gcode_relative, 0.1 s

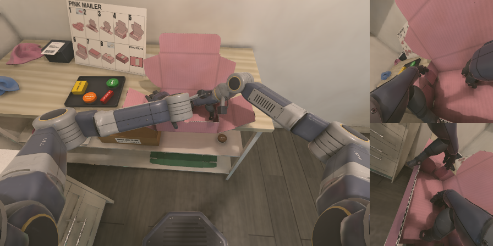R 547 -65 16, 1 0 -100, 35 94 1, 78, tips 15 0 124, 21 93 125, 4 92 124, -13 94 121, -28 95 107. L 524 75 66, 14 7 -99, -85 -50 -16, 96, tips 13 36 107, 22 -121 115, 4 -124 118, -14 -122 113, -30 -123 85. Base. Head 0 55. Camera 101 0 596, 57 0 -82, 0 -100 0

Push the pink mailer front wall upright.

T1 G91 G1 X0.0 Y0.0 Z0.0 A0.0 B0.0 C0.0 S76.2
T2 M100 (index) -1.0 1.4 1.2
T2 M100 (middle) -0.3 5.0 1.8
T2 M100 (ring) 0.0 2.2 1.5
